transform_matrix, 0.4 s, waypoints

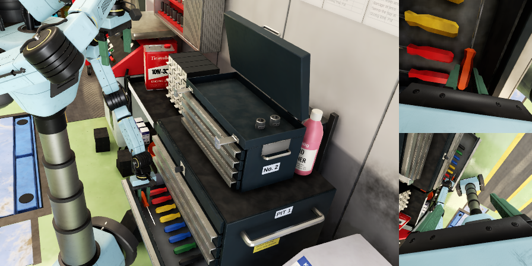R 291 21 1439, 0 0 -100, 0 -100 0, 110. L 248 215 659, 5 -10 -99, -70 -71 3, 28. Camera 847 -816 1825, -26 79 -56, 93 35 6
right matrix: 1.000 -0.001 0.000 0.291 -0.001 -1.000 0.000 0.021 0.000 0.000 -1.000 1.439; gripper: 0.110
left matrix: 0.709 -0.703 0.051 0.248 -0.698 -0.710 -0.095 0.215 0.103 0.032 -0.994 0.659; gripper: 0.028

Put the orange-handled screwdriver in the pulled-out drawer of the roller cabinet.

right matrix: 1.000 0.000 0.000 0.291 0.000 -1.000 0.000 0.021 0.000 0.000 -1.000 1.439
left matrix: 0.711 -0.702 0.050 0.248 -0.696 -0.712 -0.096 0.216 0.102 0.033 -0.994 0.639; gripper: 0.000
